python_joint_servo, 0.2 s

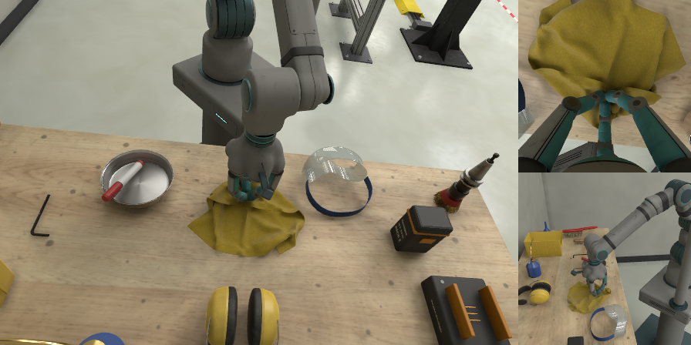R joints -62 -2 29 97 0 55 127, 305 396 22, 0 1 -100, 43 -90 0, 4, tips 0 -10 181, 10 7 181, -11 7 179. Camera 666 662 654, -52 -36 -78, -70 70 15
arm.servo_j([-1.088, -0.035, 0.502, 1.701, 0.001, 0.967, 2.208])
arm.gripper.move(0.004)
arm.move_thumb(0.000, -0.010, 0.181)
arm.move_index(0.010, 0.007, 0.181)
arm.move_middle(-0.011, 0.007, 0.179)

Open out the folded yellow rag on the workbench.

arm.servo_j([-1.087, -0.035, 0.505, 1.704, 0.002, 0.963, 2.208])
arm.gripper.move(0.027)
arm.move_thumb(0.000, 0.018, 0.162)
arm.move_index(-0.025, -0.014, 0.153)
arm.move_middle(0.022, -0.012, 0.154)
